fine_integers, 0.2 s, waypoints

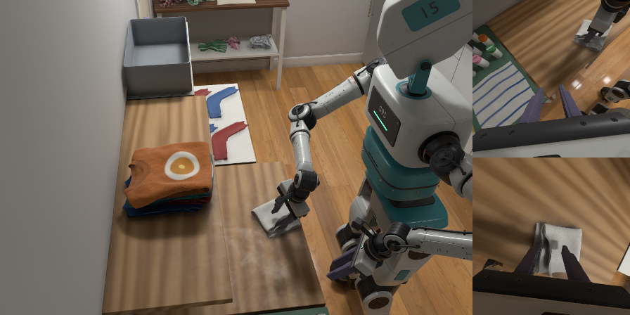R 440 2 804, 21 -25 -94, 29 -91 31, 54. L 350 309 912, 41 -29 -87, -58 -82 0, 40. Base. Camera 751 1005 2006, -11 -74 -66, -99 15 0
43958,209,80428,28034,4665,2441,5380,35026,30932,91196,27556,-8719,7407,3993,0,0,0

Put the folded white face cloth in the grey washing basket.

43736,948,81144,28129,4670,2483,5769,35049,30873,91227,27553,-8719,7409,3993,38,6,1
